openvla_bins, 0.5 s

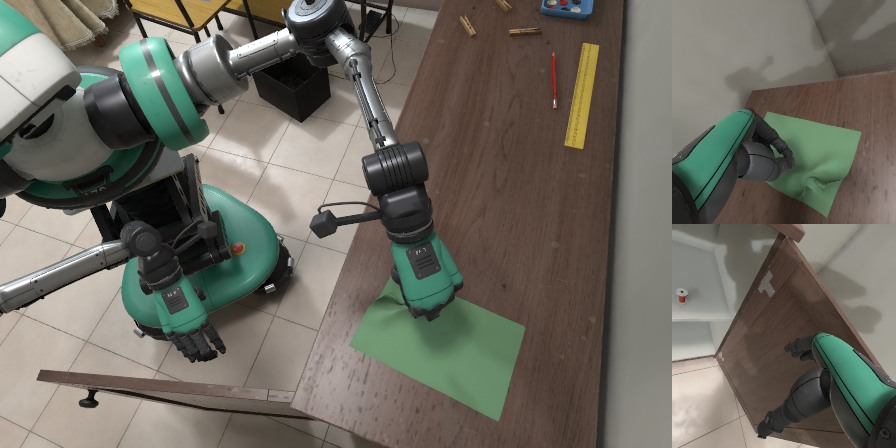R -245 191 780, 8 48 88, 42 78 -46, 96, tips 15 -12 123, 21 106 124, 4 106 125, -13 107 122, -28 104 102. L 111 118 589, 9 48 87, -38 -79 48, 0, tips 15 -41 125, 17 -52 126, 7 -44 70, -10 -40 63, -21 -39 56. Camera 1454, -8 -48 -88

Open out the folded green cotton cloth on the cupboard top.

128 128 128 128 128 128 255 128 128 128 128 128 128 128 128 128 128 128 128 128 128 128 125 126 135 132 150 167 69 127 150 129 126 105 129 128 128 132 128 128 130 129 129 131
